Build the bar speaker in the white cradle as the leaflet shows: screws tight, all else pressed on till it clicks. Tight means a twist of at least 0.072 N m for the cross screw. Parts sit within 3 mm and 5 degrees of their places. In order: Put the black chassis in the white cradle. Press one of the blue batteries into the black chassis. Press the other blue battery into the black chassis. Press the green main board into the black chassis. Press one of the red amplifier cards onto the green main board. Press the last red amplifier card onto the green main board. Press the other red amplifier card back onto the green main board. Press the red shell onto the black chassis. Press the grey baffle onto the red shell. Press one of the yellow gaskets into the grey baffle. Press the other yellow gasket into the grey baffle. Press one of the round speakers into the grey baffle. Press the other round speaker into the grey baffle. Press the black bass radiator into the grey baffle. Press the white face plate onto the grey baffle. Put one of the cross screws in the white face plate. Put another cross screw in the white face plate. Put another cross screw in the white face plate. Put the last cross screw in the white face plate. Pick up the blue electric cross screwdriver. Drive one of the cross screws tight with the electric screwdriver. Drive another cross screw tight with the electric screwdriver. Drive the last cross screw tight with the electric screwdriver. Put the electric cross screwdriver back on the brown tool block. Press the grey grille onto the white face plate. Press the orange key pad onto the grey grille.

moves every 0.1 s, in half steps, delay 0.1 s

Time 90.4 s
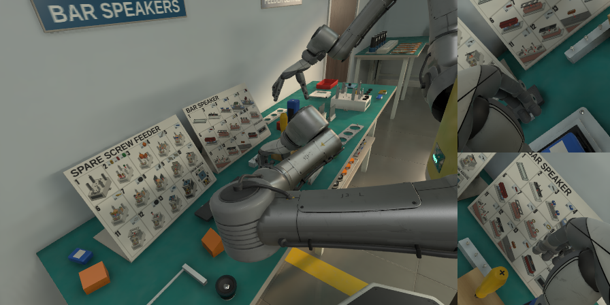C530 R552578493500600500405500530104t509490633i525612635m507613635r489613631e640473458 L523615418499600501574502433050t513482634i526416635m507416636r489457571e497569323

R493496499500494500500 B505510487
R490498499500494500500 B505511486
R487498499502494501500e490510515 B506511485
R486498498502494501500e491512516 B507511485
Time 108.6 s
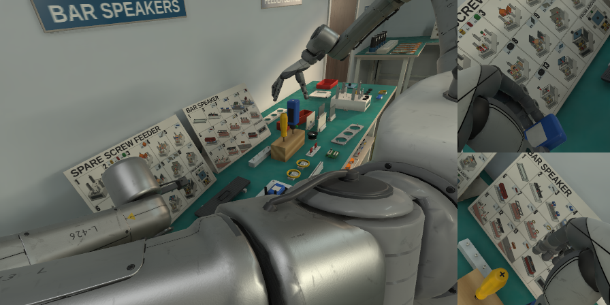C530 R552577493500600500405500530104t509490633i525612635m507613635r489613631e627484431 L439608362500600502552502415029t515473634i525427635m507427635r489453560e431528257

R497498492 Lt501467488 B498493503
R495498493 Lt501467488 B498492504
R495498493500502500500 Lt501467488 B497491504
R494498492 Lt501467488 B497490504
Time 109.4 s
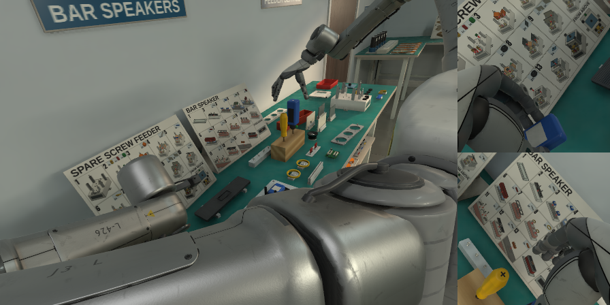C530 R552577492501600500405501530104t509490633i525612635m507613635r489613631e632483436 L446608362500600502554502416029t515473634i525427635m507427635r489453560e440528257

R488498489500504500500e495502503 Lt501467488 B496486506
R489498488e496504505 Lt501467488 B496486506
R492498488e496502505 Lt501467488 B496486507
R491498486499502502500e495502503 Lt501467488 B495485507
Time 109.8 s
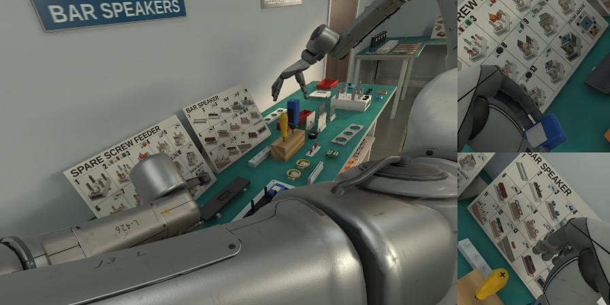C530 R552578492501600500405501530104t509490633i525612635m507613635r489613631e635483440 L450608362500600502556502417029t515473634i525427635m507427635r489453560e447528258

R489498488500504500500e495502503 Lt500467488 B495484507
R491498486e495504503 Lt500467488 B495484507
R489498488500502500500e495504503 Lt500467488 B495484507
R488500487499502502500e493504505 Lt500467488 B495484507
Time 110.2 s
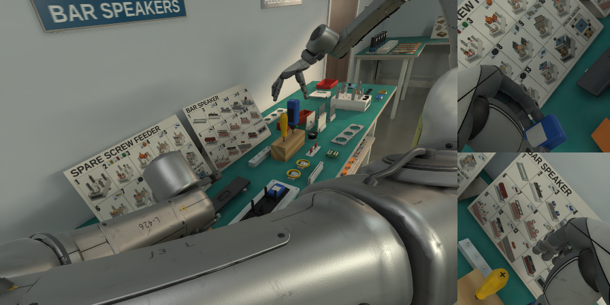C530 R552577492501600500405501530104t509490633i525612635m507613635r489613631e638483444 L456608362500600502557502418029t515473634i525427635m507427635r489453560e455528258

R488498487499504502500e493502505 Lt500467488 B495484507
R488498487e493502505 Lt500467488 B495483507
R491498486500502500500e493504505 Lt500467488 B495483507
R491498486500504500500e495506503 Lt500467488 B495484507
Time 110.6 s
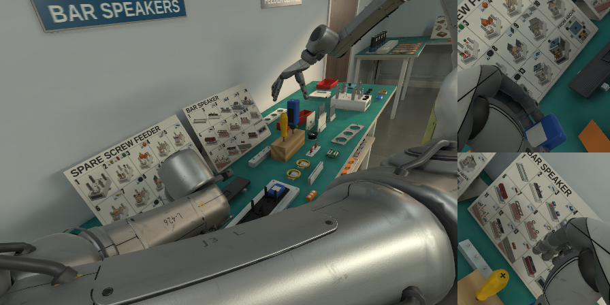C530 R551577492500600500405501530104t509490633i525612635m507613635r489613631e641483449 L461608363500600502559502419029t515473634i525427635m507427635r489453560e462528259

R488498487e493506505 Lt500467488 B495484507
R488496487500502500500e492504506 Lt500467488 B495484507
R489498488500502500500e493504505 Lt500467488 B495484507
R489498488e493506505 Lt500467488 B495485507
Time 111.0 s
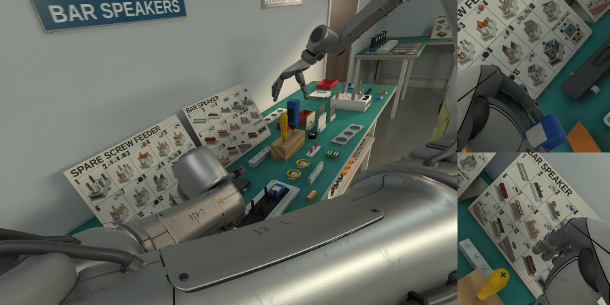C530 R552577492501600500405501530104t509490633i525612635m507613635r489613631e644484454 L467608364500600502561502421029t515473634i525427635m507427635r489453560e470528259

R491498489500502500500e493506505 Lt500467488 B495485507
R489498488500504500500e493504505 Lt500467488 B495486506
R492498488e492504506 Lt500467488 B496486506
R491498489500502500500e495506506 Lt500468488 B496487506
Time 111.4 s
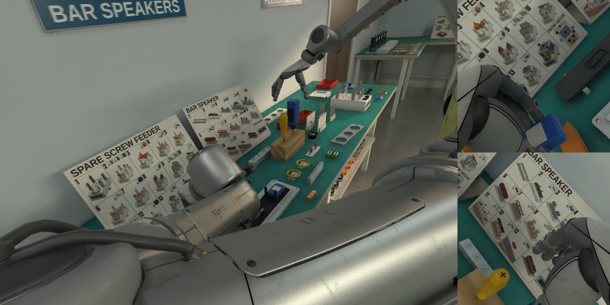C530 R552578492501600500405501531104t509490633i525612635m507613635r489613631e647485459 L472608364500600502562502422029t515473634i525427635m507427635r489453560e477528260

R492498491e495506506 Lt500468488 B496487506
R494498489500502500500e493506505 Lt500468488 B496488505
R494496489e493504505 Lt500468489 B497489505
R492498491500502500500e493506505 Lt500468489 B497490504
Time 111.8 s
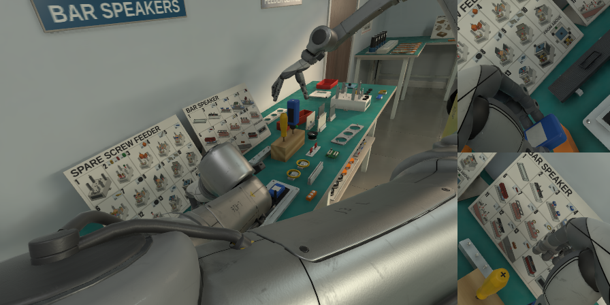C530 R552578492501600500405501530104t509490633i525612635m507613635r489613631e648485463 L476608365500600502564502423029t515473634i525427635m507427635r489453560e483528261

R494498492e493506505 Lt500468489 B497491504
R495498493e493504505 Lt500467488m499517493 B497492504
R495498493e493504505 Lt500467488 B498492504
R495498493502502501500e493504505 Lt499467488 B498493503
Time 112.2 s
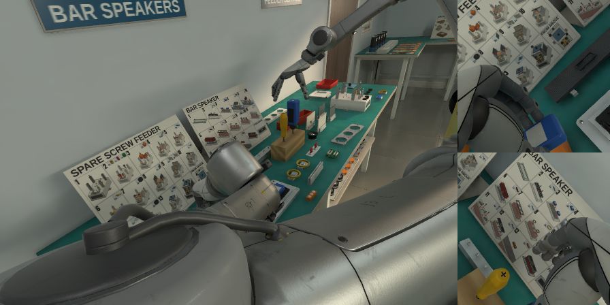C530 R552577492501600500405501530104t509490633i525612635m507613635r489613631e649486466 L479607365500600502565502424029t515473634i525427635m507427635r489453560e487528261

Lt499467489 B498494502
R500498494 Lt499468489 B499496502
R500498494 Lt499467488 B499497502
R498498496 Lt499467488 B499497501
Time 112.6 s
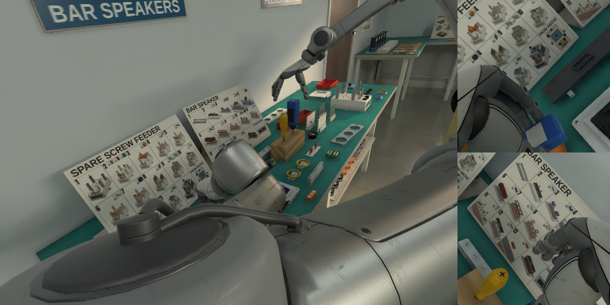C530 R552577492500600501405500530104t509490633i525612635m507613635r489613631e650486467 L481607366499600502565502424029t515473634i525427635m507427635r489453560e489528262

Lt499467488
Lt499467488
Lt499467488
Lt499467488
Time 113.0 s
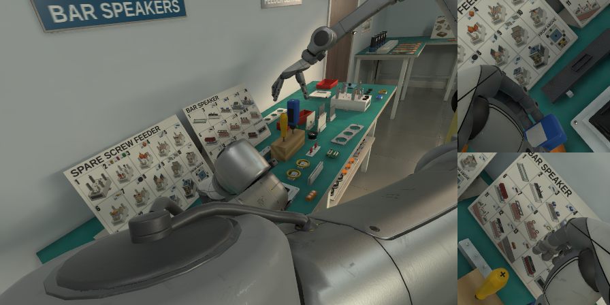C530 R552577492500600501405500530104t509490633i525612635m507613635r489613631e650486467 L481608366500600502565502424029t515473634i525427635m507427635r489453560e490528262

Lt499467488
Lt499468489
Lt499468489
Lt499467488
Lt499467488
Lt499467488
Lt499468488
Lt499468489 B499498501
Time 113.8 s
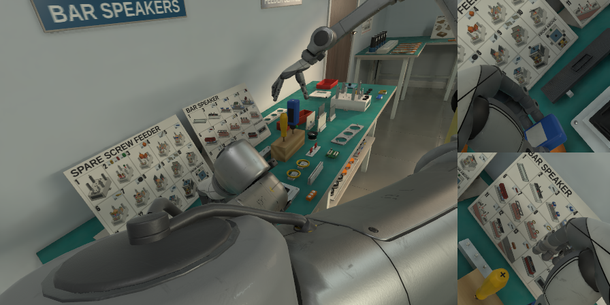C530 R552577492500600501405500530104t509490633i525612635m507613635r489613631e650486467 L481608366500600502565502424029t515473634i525427635m507427635r489453560e490528262

Lt499468489 B497489505
Lt498468489 B494476510
Lt498468488 B490463516
Lt498468488 B487452521
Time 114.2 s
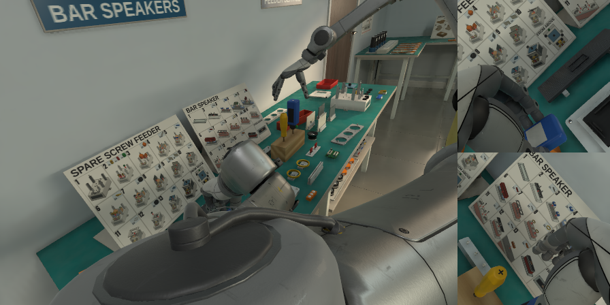C530 R556577497501600501404500526104t509490633i525612635m507613635r489613631e655486474 L490608368500600502568501427029t515473634i525427635m507427635r489453560e500528264

Lt498468489 B485445524
Lt498468489 B484442525
Lt498468489 B485443525
Lt498468489 B487448523
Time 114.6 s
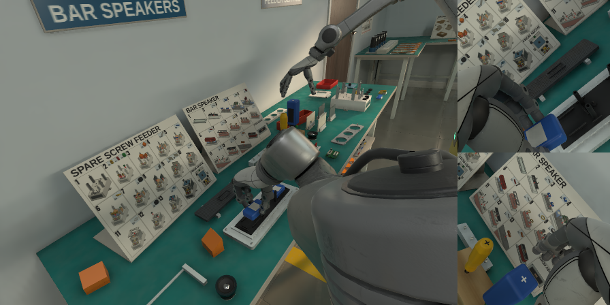C530 R564577506500600501402500520104t509490633i525612635m507613635r489613631e664486491 L507607373499600502573502431029t515473634i525427635m507427635r489453560e526528270

Lt498468489 B488457519
Lt498468489 B491468514
Lt498468489 B495481509
Lt498468489
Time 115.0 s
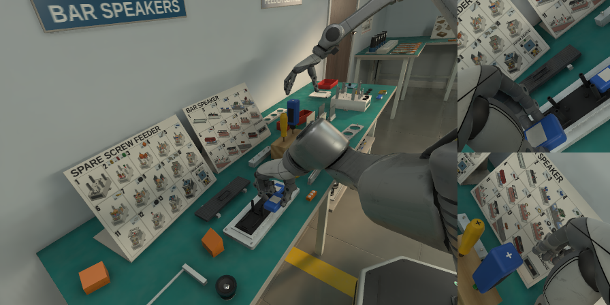C530 R569578513500600500401500515104t509490633i525612635m507613635r489613631e669486501 L518607377499600501576502435029t515473634i525427635m507427635r489453560e541528275

Lt498468489
Lt498468489
Lt498468489
Lt498468489
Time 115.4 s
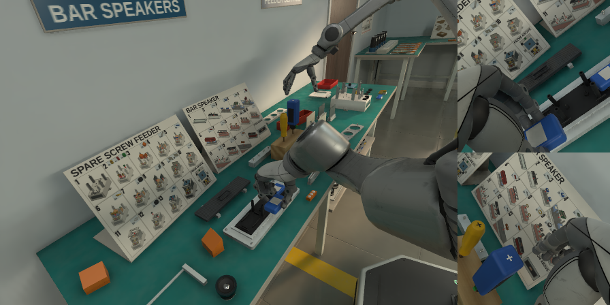C530 R568577511500600501401500515104t509490633i525612635m507613635r489613631e669486501 L517608376499600502576502435029t515473634i525427635m507427635r489453560e541528274

Lt498468489
Lt498468489
Lt498468489
Lt497468489
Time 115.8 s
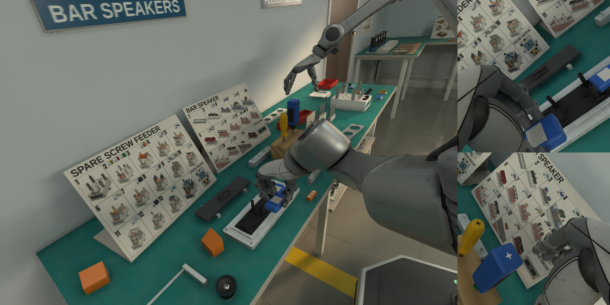C530 R568577512500600501401500515104t509490633i525612635m507613635r489613631e669486502 L517608376499600502576502435029t515473634i525427635m507427635r489453560e541528275

Lt497468489
L500498500t497468489
L495500503t497468489
L488504508t497468489
L481506510t497468489
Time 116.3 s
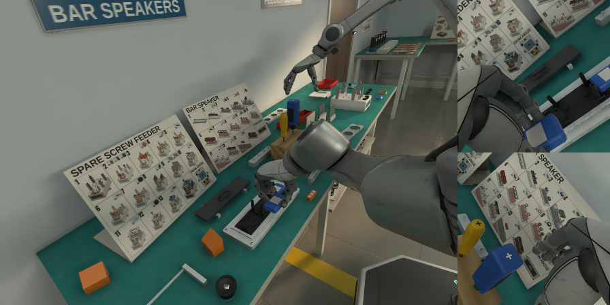C530 R568577512500600501401500515104t509490633i525612635m507613635r489613631e669486501 L515608377499600502576501435029t515473634i525427635m507427635r489453560e540528276

L475508513500498500500t497468489
L468510515t497468489
L462514520499498502500t497468489
L455516521t497468489
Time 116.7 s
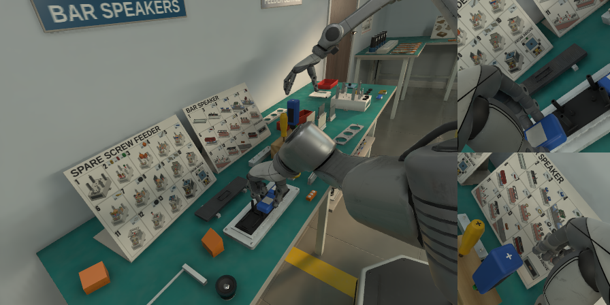C530 R568577512500600501401500515104t509490633i525612635m507613635r489613631e669486501 L510611380500600501576501435029t515473634i525427635m507427635r489453560e536530280

L453522523500498503500t497468489
L459530523t497468489
L471536517502498501500t497468489e479522530
L486540509t497468489
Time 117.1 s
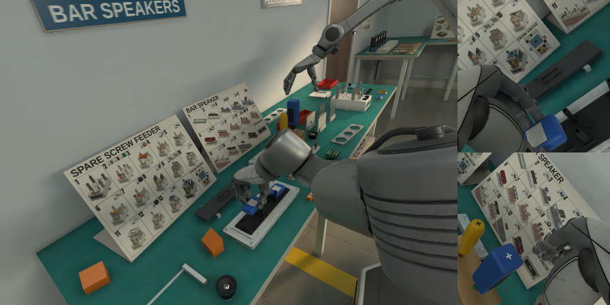C530 R568577512500600501401500515104t509490633i525612635m507613635r489613631e669485502 L500617385499600501577501436029t515473634i525427635m507427635r489453560e532535286

L496540505t497468489
L502536501t497468489
L504526501t497468489
L503518500t497468489
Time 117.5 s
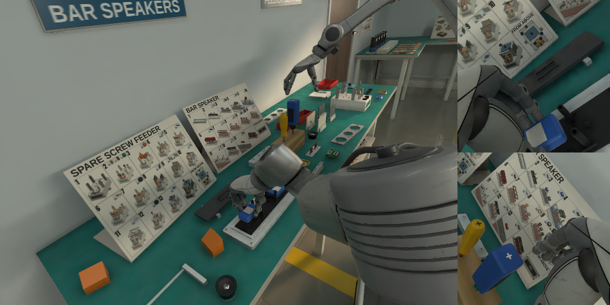C530 R568577512500600501401500515104t509490633i525612635m507613635r489613631e669485502 L499625386499600501577501437029t515473634i525427635m507427635r489453560e530540288

L503512500t496468489
Lt496468489
Lt496468489
Lt496468489
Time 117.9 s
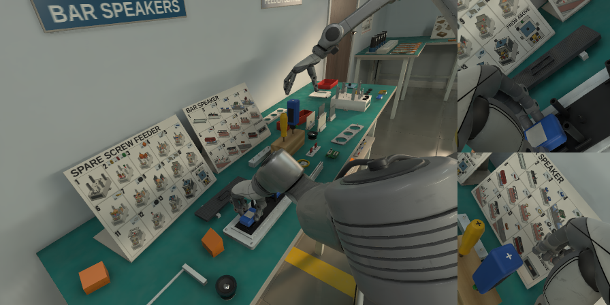C530 R568577512500600501401500515104t509490633i525612635m507613635r489613631e669485502 L499628386499600501577502437029t515473634i525427635m507427635r489453560e530541288

Lt496468489
Lt496468489
Lt496468489
L502498501t496468489
L504500501t496468489
L504502501t496468489
L504504501500498500500t496468489
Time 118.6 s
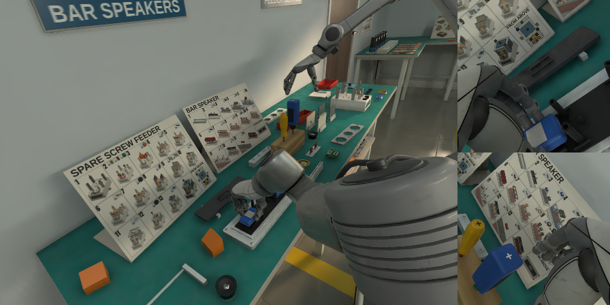C530 R568577512500600501401500515104t509490633i525612635m507613635r489613631e669485502 L499628387499600501577502437029t515473634i525427635m507427635r489453560e530542289

L503504500t496468489
L503504500t496468489
L503506500t496468489
L503506500t496468489
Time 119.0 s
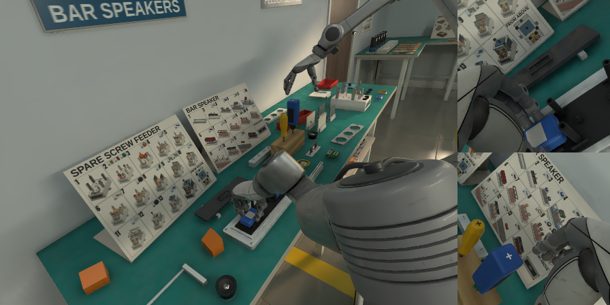C530 R568577512500600501401500515104t509490633i525612635m507613635r489613631e669485502 L499629387499600501578502437029t515473634i525427635m507427635r489453560e530543289

L501506498t496468489
Lt496468489
Lt496468489
Lt495468489m500516494
Lt495468489
L503506500t495468489
L503508500t495468488
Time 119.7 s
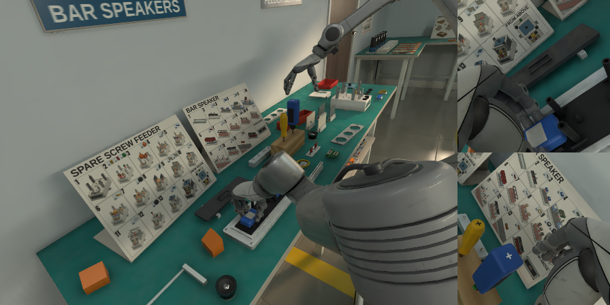C530 R568577512500600501401500515104t509490633i525612635m507613635r489613631e669485502 L499630387499600501578502438029t515473634i525428635m508427635r489453560e530543289

L503510500t495467488
L503512500t495467488
L503512500t495467489
L503512500t495467489
